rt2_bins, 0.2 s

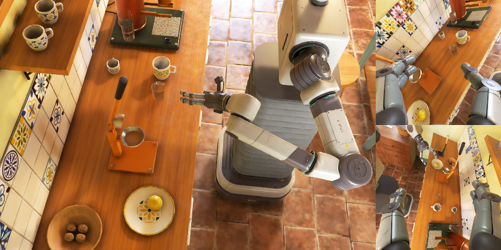R 400 -86 1571, 14 76 -64, 93 12 34, 126, tips 0 -75 146, 12 74 147, -12 74 147. L 390 306 1260, 69 -50 -52, -72 -54 -45, 90, tips 0 54 146, 12 -53 147, -12 -53 147. Camera 356 1088 2353, 4 -51 -86, -99 -10 2

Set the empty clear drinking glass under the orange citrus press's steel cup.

0 128 128 128 128 128 128 0 128 128 128 128 128 128 128 128 128 145 111 99 121 129 128 72 128 128 128 128 128 128 128 128 128
